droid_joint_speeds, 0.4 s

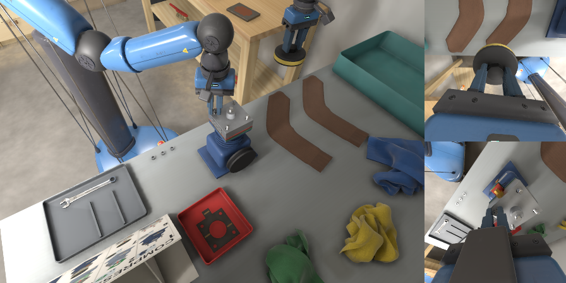R joints -18 35 79 0 -113 -100, 599 -51 1083, 0 0 -100, 89 46 0, 12. L joints 8 49 56 0 -105 135, 688 299 1107, 0 0 -100, -60 -80 0, 36. Torso joints 829. Base. Camera 830 -452 1589, -29 49 -82, 86 51 0

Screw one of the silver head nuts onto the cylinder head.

[0.00, 0.00, 0.00, 0.00, 0.00, 2.16, 0.99, 0.00, 0.00, 0.00, 0.00, 0.00, 0.00, 1.00, 0.000, 0.000, 0.000, 0.000]
